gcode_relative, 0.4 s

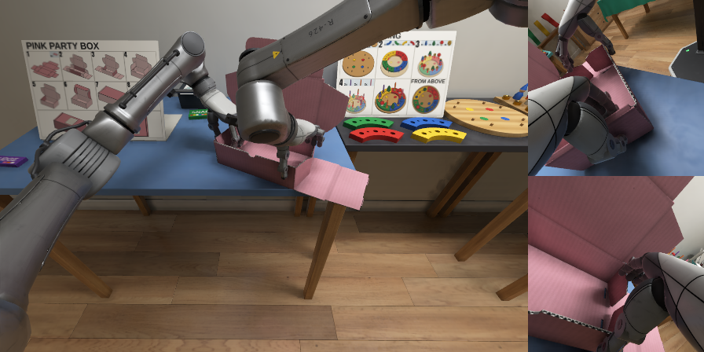R 590 -78 867, 15 -13 -98, 75 -63 20, 104, tips 10 -4 134, 25 124 128, 6 124 128, -11 125 125. L 695 108 843, 0 0 -100, 45 89 0, 20, tips 16 -36 132, 24 -71 134, 6 -73 134, -11 -73 131. Base. Head 0 41. Camera 140 1 1209, 75 0 -66, 0 -100 0

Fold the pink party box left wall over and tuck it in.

T1 G91 G1 X0.0 Y-0.3 Z0.0
T2 G91 G1 X3.0 Y3.2 Z1.0 A0.6 B-0.4 C-0.2 S0.0
T2 M100 (thumb) -0.2 -3.8 -0.7
T2 M100 (index) -0.5 4.1 -0.7
T2 M100 (middle) 0.0 2.8 0.2
T2 M100 (ring) 0.0 3.4 -1.1
